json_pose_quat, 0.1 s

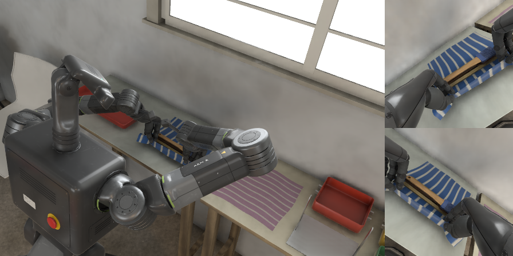R 466 -105 826, -14 14 -98, 99 7 -13, 0, tips 14 40 124, 21 51 126, 4 50 125, -12 47 122, -28 49 109. L 472 69 823, -15 -13 -98, -99 9 13, 0, tips 15 -39 124, 22 -51 126, 4 -50 125, -12 -47 122, -28 -49 109. Base. Camera -319 -608 1757, 65 41 -64, 58 -81 7
{"right": {"position": [0.466, -0.105, 0.826], "rotation": [0.099, -0.681, -0.725, -0.001], "gripper": 0.000, "thumb": [0.014, 0.040, 0.124], "index": [0.021, 0.051, 0.126], "middle": [0.004, 0.050, 0.125], "ring": [-0.012, 0.047, 0.122], "little": [-0.028, 0.049, 0.109]}, "left": {"position": [0.472, 0.069, 0.823], "rotation": [0.098, 0.673, -0.733, -0.001], "gripper": 0.000, "thumb": [0.015, -0.039, 0.124], "index": [0.022, -0.051, 0.126], "middle": [0.004, -0.050, 0.125], "ring": [-0.012, -0.047, 0.122], "little": [-0.028, -0.049, 0.109]}, "base": [0.000, 0.000, 0.000]}

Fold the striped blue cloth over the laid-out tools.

{"right": {"position": [0.471, -0.105, 0.829], "rotation": [0.105, -0.681, -0.725, 0.002], "thumb": [0.017, 0.052, 0.120], "index": [0.020, 0.041, 0.122], "middle": [0.004, 0.047, 0.124]}, "left": {"position": [0.476, 0.069, 0.827], "rotation": [0.105, 0.673, -0.732, -0.004], "thumb": [0.017, -0.053, 0.119], "index": [0.020, -0.041, 0.122], "middle": [0.005, -0.048, 0.123], "ring": [-0.012, -0.048, 0.122]}}
